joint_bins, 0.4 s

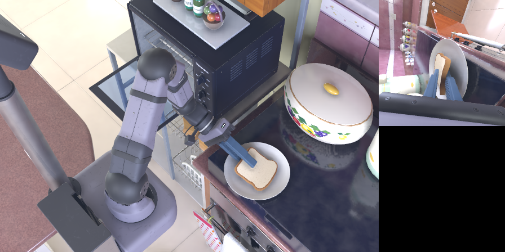R joints -23 41 125 -73 61 75, 418 -92 102, 21 -82 -53, -12 52 -85, 19. Torso joints 893. Camera -147 -548 1426, 33 43 -84, 74 -67 -5

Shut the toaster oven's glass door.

149 100 135 138 98 93 60 128
